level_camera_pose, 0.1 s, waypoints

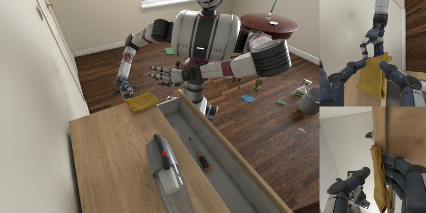R -162 645 693, 45 -23 -86, 11 97 -20, 24, tips 0 -14 145, 23 29 147, 0 28 147, -23 27 147. L -5 564 727, -88 42 21, 47 84 28, 25, tips 0 22 145, 23 -101 131, 0 -20 147, -23 -101 131. Camera 826, 0 73 69, 100 0 0
R460661423545477414511597480024t500500500i500500500m500500500r500500500 L499641432412542521547584528025t500500500i500500500m500500500r500500500

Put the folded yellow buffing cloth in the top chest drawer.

R460661423545476414511597478021t500504500 Li500497497m500500499r500497497
